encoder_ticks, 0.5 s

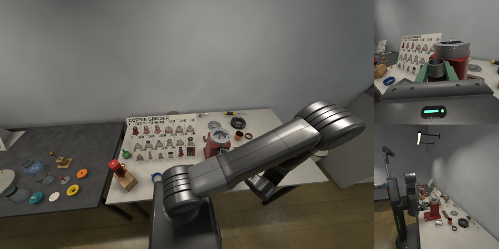R joints 82 67 100 66 96 -168, 270 -233 192, 84 55 0, 55 -84 0, 40. Torso joints 535. Base. Camera -90 -10 816, 69 -6 -72, -8 -100 0
2979,2812,3180,2794,3136,139,40,535,0,0,2048

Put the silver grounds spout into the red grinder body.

2978,2825,3177,2794,3132,130,35,535,0,0,2048
